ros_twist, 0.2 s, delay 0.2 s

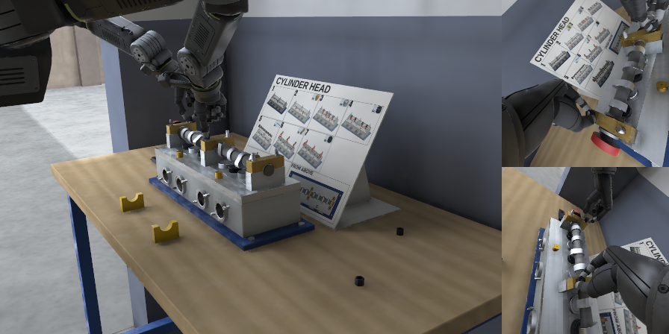R 450 -47 175, 0 -1 -100, 57 82 -1, 1, tips 13 29 104, 13 50 106, 5 37 54, -8 34 48, -18 34 43. L 504 154 175, 0 0 -100, -84 55 0, 2, tips 13 -28 104, 13 -49 105, 5 -37 56, -8 -33 51, -18 -33 46. Base. Camera -41 -1058 442, 49 82 -30, 85 -52 -3

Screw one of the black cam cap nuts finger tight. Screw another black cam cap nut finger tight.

right_twist: {linear: {x: 0.000, y: -0.003, z: 0.000}, angular: {x: -0.02, y: -0.03, z: -1.48}}
right_gripper: {position: 0.000}
right_thumb: {thumb_x: -0.004, thumb_y: -0.007, thumb_z: 0.002}
right_index: {index_x: 0.000, index_y: 0.000, index_z: 0.000}
right_middle: {middle_x: 0.000, middle_y: 0.003, middle_z: -0.006}
right_ring: {ring_x: -0.002, ring_y: 0.005, ring_z: -0.004}
right_little: {little_x: 0.000, little_y: 0.000, little_z: 0.000}
left_twist: {linear: {x: 0.004, y: -0.002, z: -0.001}, angular: {x: -0.01, y: -0.02, z: -1.44}}
left_gripper: {position: 0.000}
left_thumb: {thumb_x: 0.000, thumb_y: 0.000, thumb_z: 0.000}
left_index: {index_x: 0.000, index_y: 0.000, index_z: 0.000}
left_middle: {middle_x: 0.000, middle_y: -0.003, middle_z: -0.007}
left_ring: {ring_x: 0.000, ring_y: -0.002, ring_z: -0.005}
left_little: {little_x: 0.000, little_y: 0.000, little_z: 0.000}
cmd_vel: {linear: {x: 0.000, y: 0.000}, angular: {z: 0.00}}
